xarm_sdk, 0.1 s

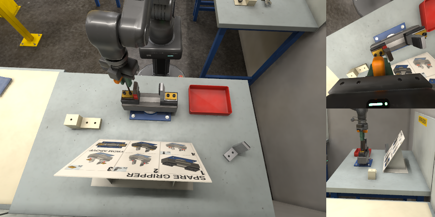R 519 -122 226, 0 1 -100, 35 94 1, 17. Camera 830 9 719, -39 1 -92, -1 100 2
arm.set_servo_cartesian([518.7, -122.4, 226.1, 179.5, 0.1, 159.7])
arm.set_gripper_position(131)

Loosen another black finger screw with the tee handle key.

arm.set_servo_cartesian([518.0, -122.8, 224.5, 180.4, 0.0, 160.7])
arm.set_gripper_position(0)
